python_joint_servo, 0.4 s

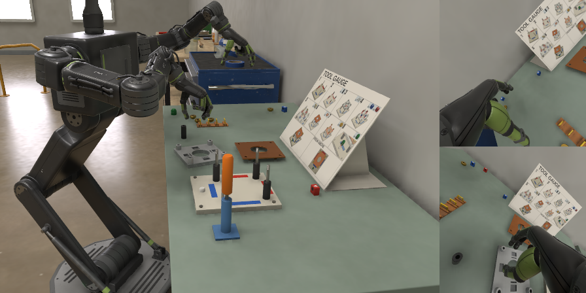R joints 83 12 -82 125 50 -94 81, 353 73 120, 1 1 -100, 89 45 1, 42, tips 14 18 124, 24 75 126, 7 76 126, -10 40 66, -22 39 60. L joints 97 90 -67 122 79 -90 45, 385 413 247, 0 0 -100, -96 -26 0, 96, tips 15 12 123, 24 -105 124, 6 -106 125, -10 -40 66, -21 -39 60. Torso joints 396. Base. Camera 879 -1080 517, -33 87 -37, 93 36 2
right.servo_j([1.445, 0.212, -1.427, 2.175, 0.879, -1.648, 1.406])
right.gripper.move(0.042)
right.move_thumb(0.014, 0.018, 0.124)
right.move_index(0.024, 0.075, 0.126)
right.move_middle(0.007, 0.076, 0.126)
right.move_ring(-0.010, 0.040, 0.066)
right.move_little(-0.022, 0.039, 0.060)
left.servo_j([1.692, 1.576, -1.164, 2.135, 1.386, -1.569, 0.783])
left.gripper.move(0.096)
left.move_thumb(0.015, 0.012, 0.123)
left.move_index(0.024, -0.105, 0.124)
left.move_middle(0.006, -0.106, 0.125)
left.move_ring(-0.010, -0.040, 0.066)
left.move_little(-0.021, -0.039, 0.060)
torso.move(0.396)
base.move(0.000, 0.000, 0.000)

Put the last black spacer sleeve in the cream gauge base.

right.servo_j([1.486, -0.040, -1.520, 2.159, 0.877, -1.714, 1.612])
right.move_middle(0.006, 0.076, 0.126)
right.move_ring(-0.010, 0.041, 0.065)
right.move_little(-0.021, 0.039, 0.059)
left.servo_j([1.697, 1.570, -1.159, 2.132, 1.389, -1.579, 0.784])
left.move_index(0.023, -0.106, 0.124)
torso.move(0.393)
